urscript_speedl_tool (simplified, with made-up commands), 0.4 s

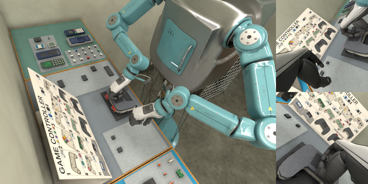R 5 717 554, 0 100 -1, -86 -1 -52, 0, tips 17 38 106, 19 57 107, 6 43 74. L 103 646 382, 0 100 0, 99 0 12, 21, tips 15 -22 124, 15 -72 125, 7 -43 74. Base. Camera 756, 12 76 64, 99 -15 0

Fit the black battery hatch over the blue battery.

right: speedl(in_tool([0.000, -0.002, -0.038, 0.00, 0.00, 0.00]), a=5)
right: rq_move(239)
right: set_thumb([0.000, 0.000, 0.000])
right: set_index([0.000, 0.004, 0.003])
right: set_middle([0.000, 0.000, 0.000])
left: speedl(in_tool([0.000, 0.000, 0.000, 0.00, 0.00, 0.00]), a=5)
left: rq_move(199)
left: set_thumb([0.000, 0.000, 0.000])
left: set_index([0.000, 0.000, 0.000])
left: set_middle([0.000, 0.000, 0.000])
set_base([0.000, 0.000, 0.000])
